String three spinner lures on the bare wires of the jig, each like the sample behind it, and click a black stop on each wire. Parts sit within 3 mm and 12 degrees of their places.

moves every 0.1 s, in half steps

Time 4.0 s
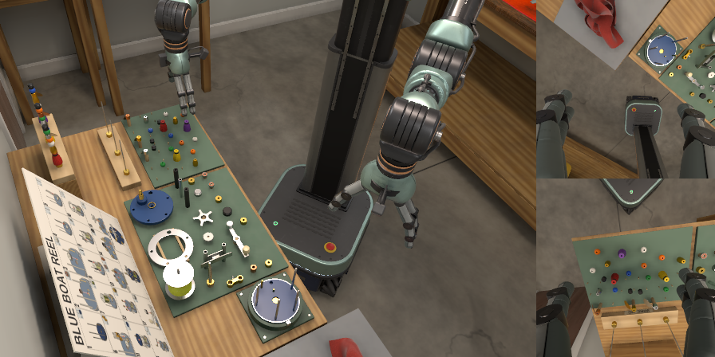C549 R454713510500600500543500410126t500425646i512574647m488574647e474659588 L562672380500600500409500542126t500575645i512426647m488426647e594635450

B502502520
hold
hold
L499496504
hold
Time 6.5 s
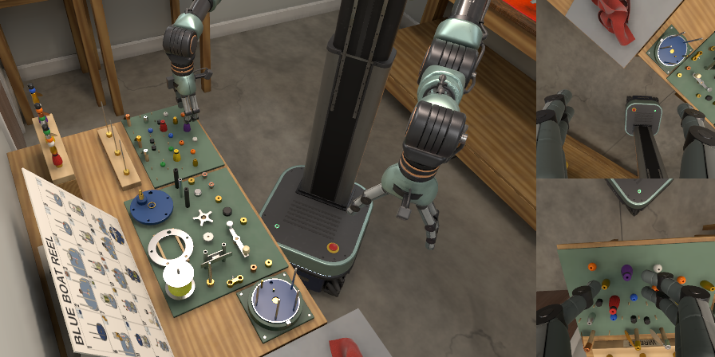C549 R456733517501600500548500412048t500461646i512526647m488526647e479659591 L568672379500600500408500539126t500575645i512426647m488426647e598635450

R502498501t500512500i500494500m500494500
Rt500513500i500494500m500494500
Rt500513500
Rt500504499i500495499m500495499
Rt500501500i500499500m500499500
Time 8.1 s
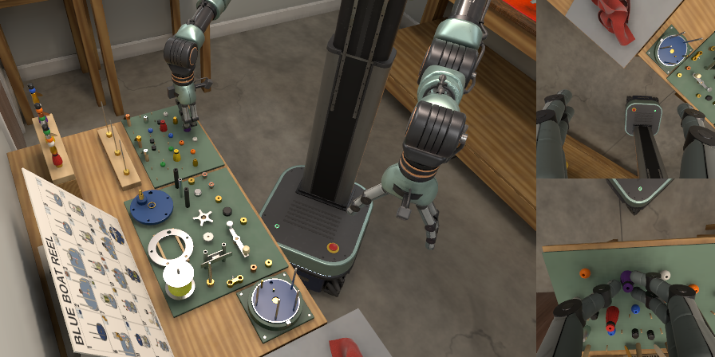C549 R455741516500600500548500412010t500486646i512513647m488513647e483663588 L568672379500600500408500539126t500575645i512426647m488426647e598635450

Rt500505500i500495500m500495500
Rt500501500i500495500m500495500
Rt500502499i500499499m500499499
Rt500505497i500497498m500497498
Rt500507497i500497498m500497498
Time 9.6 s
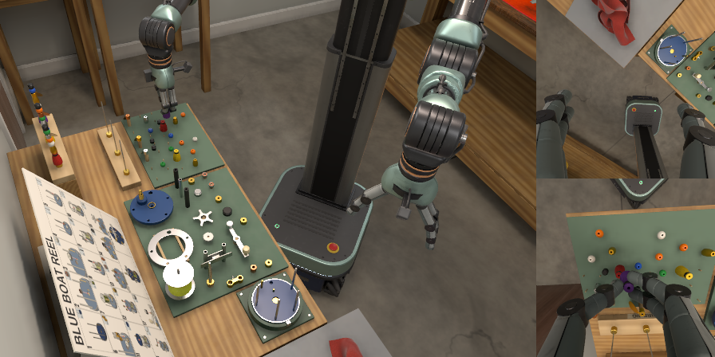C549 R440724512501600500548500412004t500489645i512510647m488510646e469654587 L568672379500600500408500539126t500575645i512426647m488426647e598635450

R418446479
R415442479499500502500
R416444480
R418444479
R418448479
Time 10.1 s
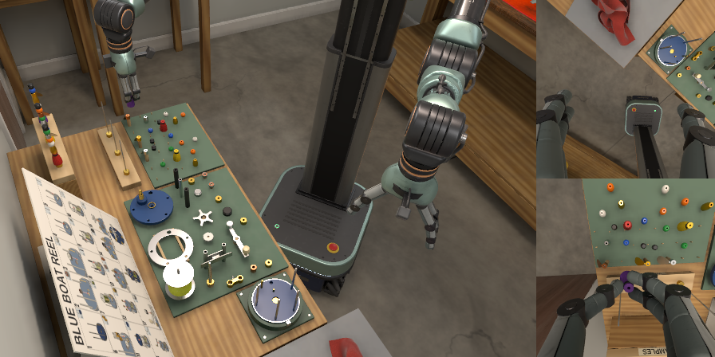C549 R418711506500600500548499412004t500489645i512510647m488510646e457647577 L568672379500600500408500539126t500575645i512426647m488426647e598635450

R421454479
R431464482
R447478485
R461490490
R483498496
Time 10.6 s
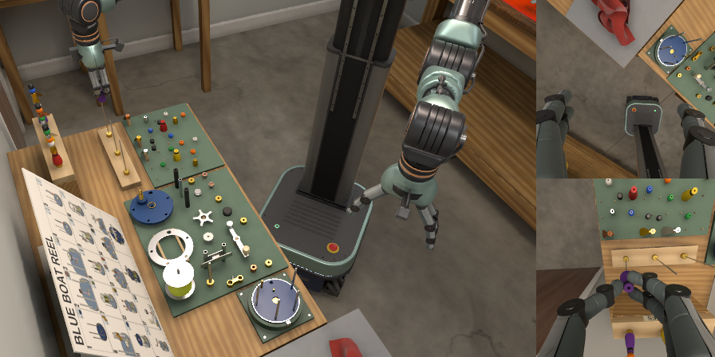C549 R402705502501600500548499412004t500489645i512510647m488510646e453645564 L568672379500600500408500539126t500575645i512426647m488426647e598635450

hold
R503498503500500503500
hold
hold
hold
R502500501
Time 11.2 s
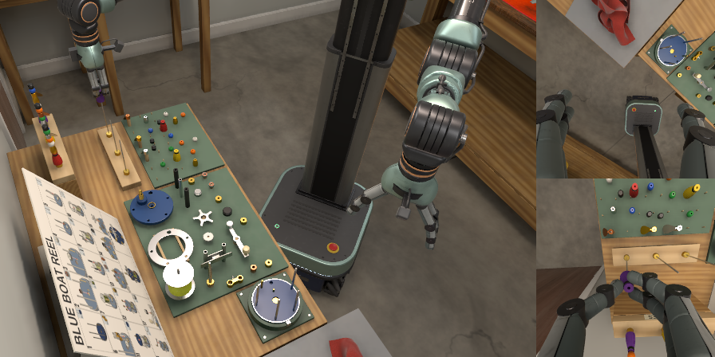C549 R402705502500600500548500412004t500489645i512510647m488510646e453645564 L568672379500600500408500539126t500575645i512426647m488426647e598635450

R504502501
R504502501
R504504501
R503506503
R502508501t500504499i500495498m500496499
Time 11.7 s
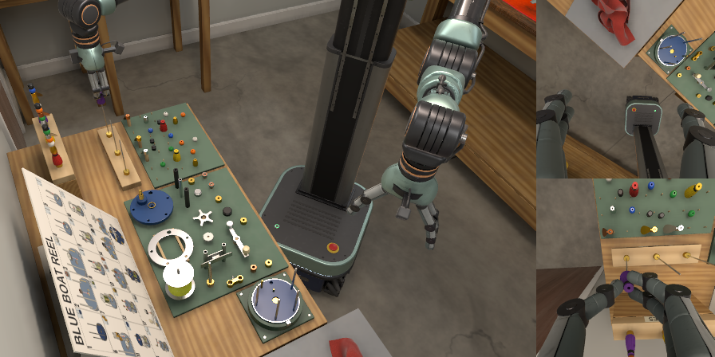C549 R402707502500600500548500412004t500489645i512510647m488510646e454646563 L568672379500600500408500539126t500575645i512426647m488426647e598635450

hold
R504500501
hold
hold
hold
hold
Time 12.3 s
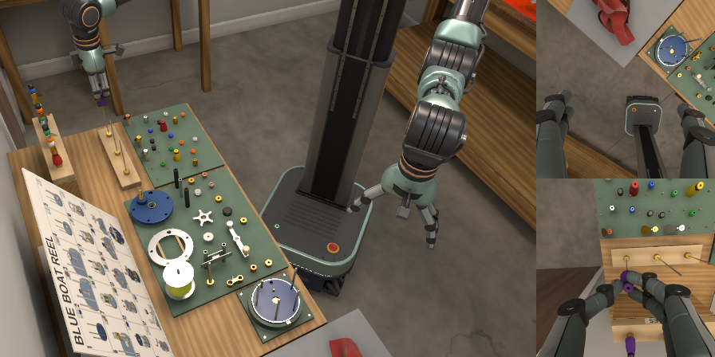C549 R402708502500600500548500412004t500489646i512509646m488510647e454646563 L568672379500600500408500539126t500575645i512426647m488426647e598635450

R502514501
R500534503
R502552501
R502562501
R503570503i500497498m500497499
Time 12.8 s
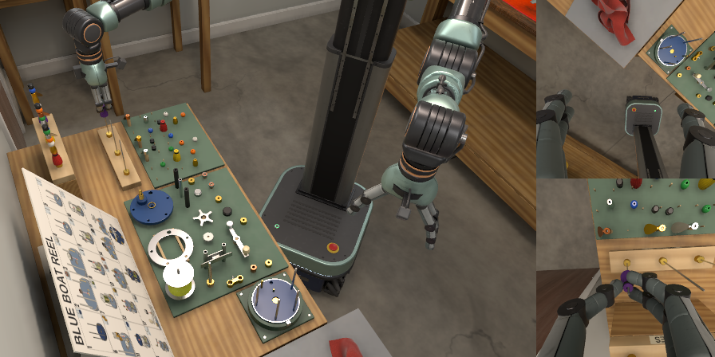C549 R401720502500600500548500412004t500489646i512509646m488510647e457649559 L568672379500600500408500539126t500575645i512426647m488426647e598635450

R503568503
R502560501
R502548501
R503536503i500496499
R503522503t500504498i500497499m500497499
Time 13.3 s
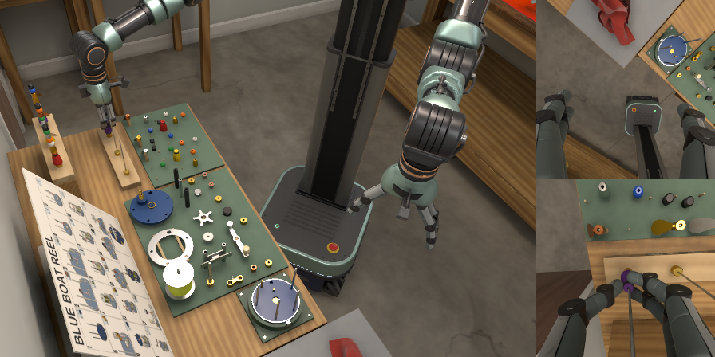C549 R402734502500600500548500412004t500489646i512510646m488510647e460652552 L568672379500600500408500539126t500575645i512426647m488426647e598635450

R502510501t500501500i500499500m500499500
Rt500499500i500501500m500501500
Rt500498500i500502500m500502500
R503496503t500496500i500504500m500504500
Rt500495500i500505500m500505500
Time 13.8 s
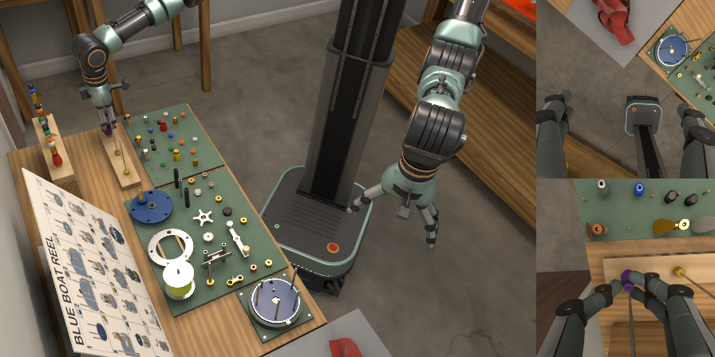C549 R401735502500600500548500412010t500486646i512513646m488513647e460652551 L568672379500600500408500539126t500575645i512426647m488426647e598635450

Rt500495500i500506500m500505500
Ri500503500m500503500
hold
hold
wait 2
R510484506
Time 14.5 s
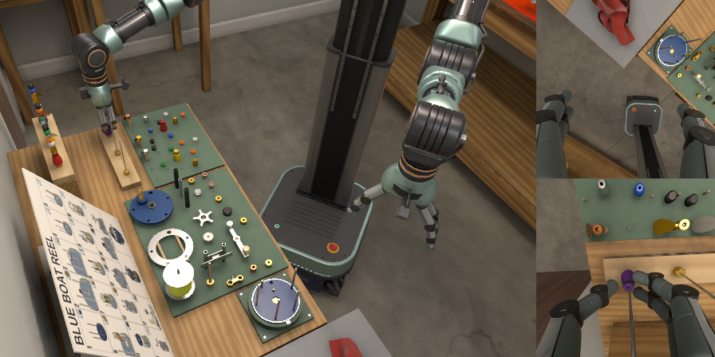C549 R402735502500600500548500412018t500482646i512516646m488517647e460652551 L568672379500600500408500539126t500575645i512426647m488426647e598635450

R522474508
R540478511
R560486507
R577494490
R593498472
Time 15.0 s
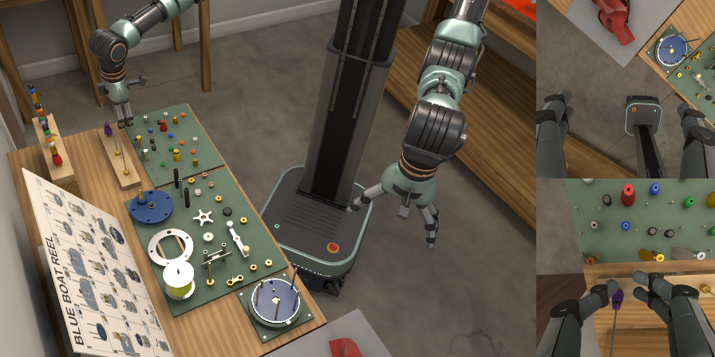C549 R415731502499600500548500412018t500482646i512516646m488517647e464656563 L568672379500600500408500539126t500575645i512426647m488426647e598635450

R598502461
R596502459
R598502458
R594500459
R589502461
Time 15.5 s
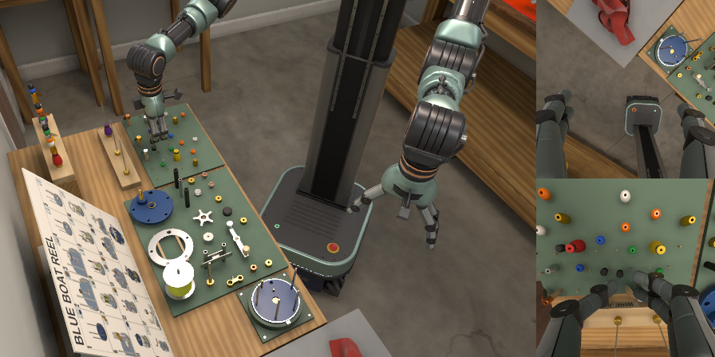C549 R440732491499600500548500412018t500482646i512516646m488517647e477665562 L568672379500600500408500539126t500575645i512426647m488426647e598635450

R581502465
R561500473
R543500481
R522498493
R510498498
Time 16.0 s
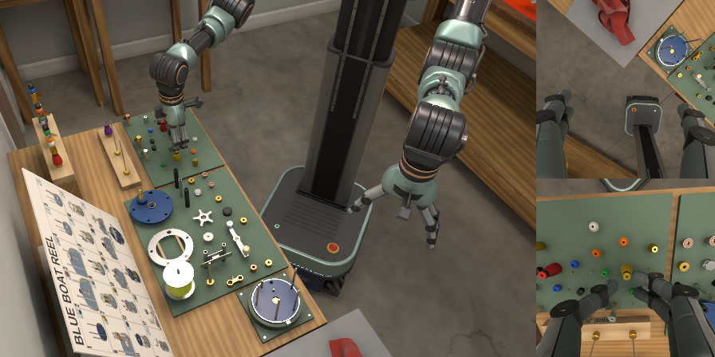C549 R452733485499600500548500412018t500482646i512516646m488517647e487670558 L568672379500600500408500539126t500575645i512426647m488426647e598635450

hold
hold
R500520503
R500538503
R502542501
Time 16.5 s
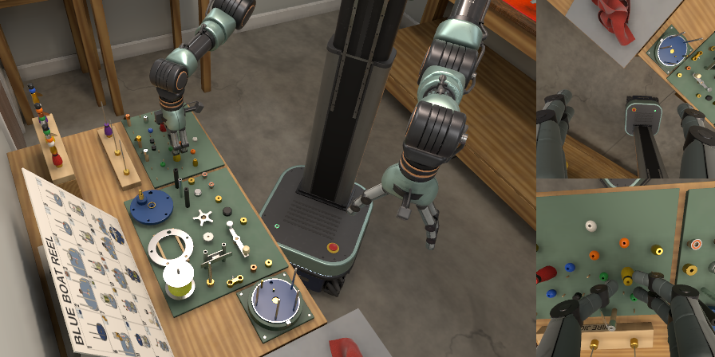C549 R452738486500600500548500412018t500482646i512516646m488517647e488670557 L568672379500600500408500539126t500575645i512426647m488426647e598635450

R503528500
R503516503
R500504503500500500500
hold
Rt500505500i500496500m500495500
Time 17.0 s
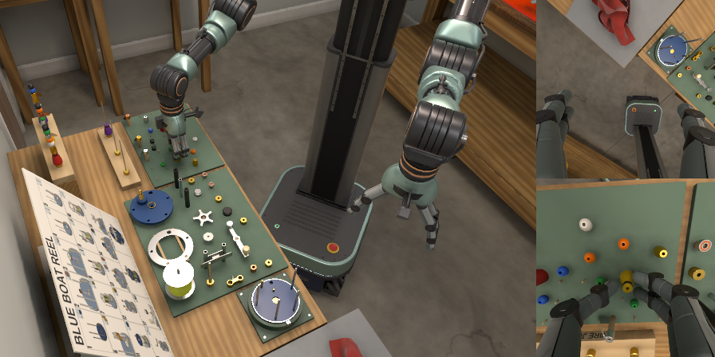C549 R452741486500600500548500412018t500482646i512516646m488517647e488670556 L568672379500600500408500539126t500575645i512426647m488426647e598635450

Rt500506500m500494500
Ri500496500
Rt500506499i500495500m500494499
Rt500506500m500494500
Rt500501500i500498500m500499500
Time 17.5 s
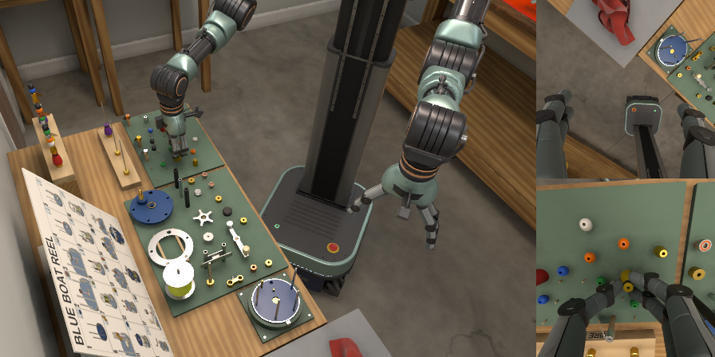C549 R452741486500600500548500412005t500489646i512512647m488510647e488670556 L568672379500600500408500539126t500575645i512426647m488426647e598635450

Rt500503498i500498499m500498499
Rt500506497i500496498m500496498
Rt500506497m500496498
Rt500506498i500495498m500495498
hold
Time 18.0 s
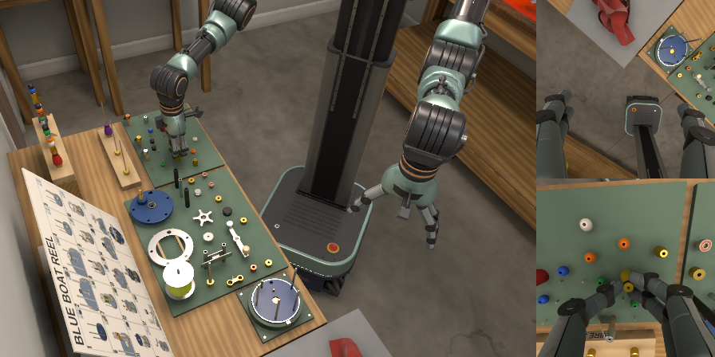C549 R452741486500600500548500412004t500489645i512511646m488509647e488670556 L568672379500600500408500539126t500575645i512426647m488426647e598635450

hold
R502480501m500496499
R497460500
R479442500
R460432500
